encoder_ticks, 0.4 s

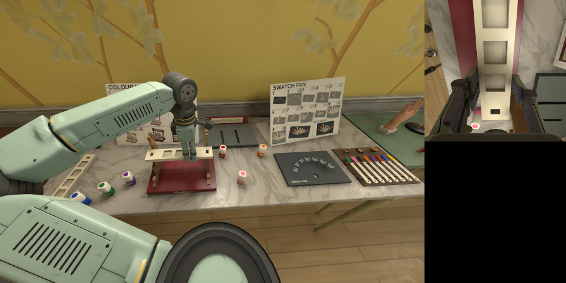R joints -86 108 74 124 66 92 40, 575 116 139, 0 -1 -100, 99 14 0, 49. Torso joints 616. Base. Camera 237 7 547, 70 6 -72, 9 -100 0
1075,3276,2889,3463,2795,3094,2502,49,616,0,0,2048

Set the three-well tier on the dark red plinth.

1075,3274,2900,3474,2807,3086,2491,40,616,0,0,2048
